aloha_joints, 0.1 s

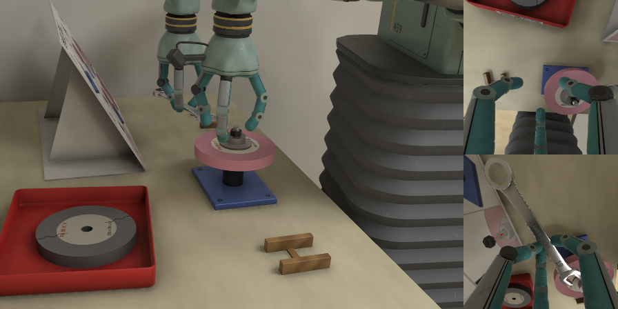R joints 87 32 -91 100 -127 107 73, 500 -138 121, -1 -1 -100, -79 61 0, 9, tips 0 -5 145, 24 12 146, -4 3 145. L joints 103 27 -105 112 -110 93 9, 441 91 165, 0 0 -100, 69 -73 0, 67, tips 0 42 146, 36 -21 146, -36 -21 146. Torso joints 428. Base. Camera 590 954 493, -17 -90 -40, -99 16 6
[1.793, 0.474, -1.829, 1.961, -1.929, 1.617, 0.150, 0.47, 0.000, 0.042, 0.146, 0.036, -0.021, 0.146, -0.036, -0.021, 0.146, 1.515, 0.556, -1.595, 1.749, -2.216, 1.859, 1.266, 0.07, 0.000, -0.005, 0.145, 0.024, 0.012, 0.146, -0.004, 0.003, 0.145, 0.428, 0.000, 0.000, 0.000]

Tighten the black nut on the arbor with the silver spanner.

[1.786, 0.511, -1.813, 1.962, -1.953, 1.651, 0.385, 0.71, 0.000, 0.062, 0.146, 0.053, -0.031, 0.146, -0.053, -0.031, 0.146, 1.503, 0.503, -1.588, 1.779, -2.231, 1.866, 1.329, 0.11, 0.000, 0.015, 0.131, -0.005, -0.003, 0.128, 0.022, -0.013, 0.122, 0.428, 0.000, 0.000, 0.000]
